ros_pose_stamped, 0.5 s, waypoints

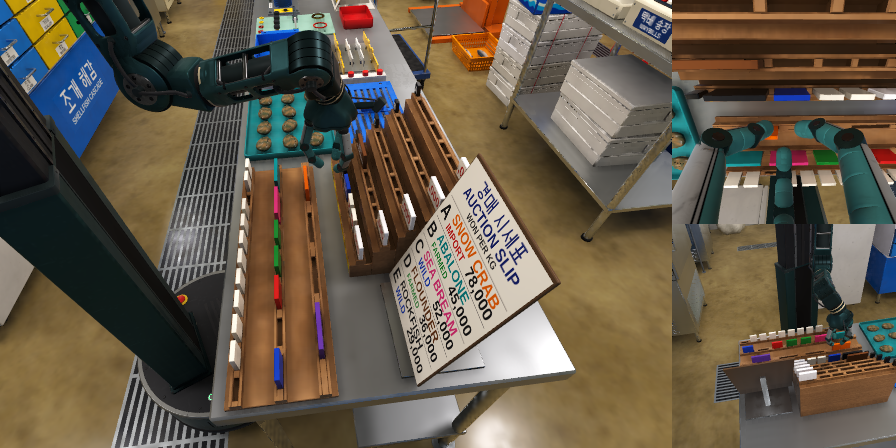R 388 -157 941, -3 -1 -100, -80 -60 3, 29, tips 0 -22 153, 19 11 152, -20 11 153. Base. Camera 115 -682 1411, 31 58 -75, 87 -49 -3
pose: {position: {x: 0.3880, y: -0.1574, z: 0.9412}, orientation: {x: 0.894, y: -0.448, z: -0.013, w: 0.011}}
gripper: {position: 0.0286}
thumb: {thumb_x: 0.0000, thumb_y: -0.0225, thumb_z: 0.1528}
index: {index_x: 0.0194, index_y: 0.0112, index_z: 0.1523}
middle: {middle_x: -0.0199, middle_y: 0.0115, middle_z: 0.1526}
base: {forward: 0.0000, left: 0.0000, turn_left: 0.000}

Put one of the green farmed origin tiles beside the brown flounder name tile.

pose: {position: {x: 0.2387, y: -0.1994, z: 0.8870}, orientation: {x: 0.895, y: -0.444, z: 0.001, w: 0.027}}
gripper: {position: 0.0288}
thumb: {thumb_x: 0.0000, thumb_y: -0.0224, thumb_z: 0.1528}
index: {index_x: 0.0193, index_y: 0.0111, index_z: 0.1531}
middle: {middle_x: -0.0192, middle_y: 0.0114, middle_z: 0.1527}
base: {forward: 0.0001, left: 0.0000, turn_left: 0.000}
